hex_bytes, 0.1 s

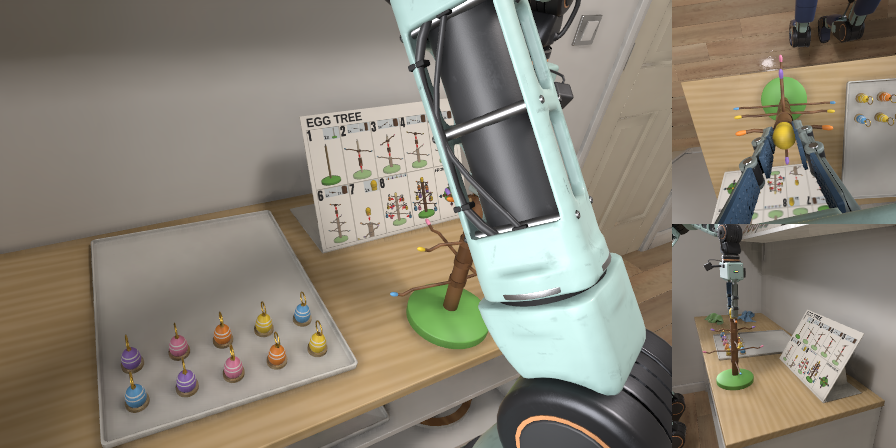R 268 354 662, 0 100 0, -82 0 -58, 28. Base. Camera 1424, 4 57 82, 100 -7 0

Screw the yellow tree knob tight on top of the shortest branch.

8008008008018008DAFEA800800800
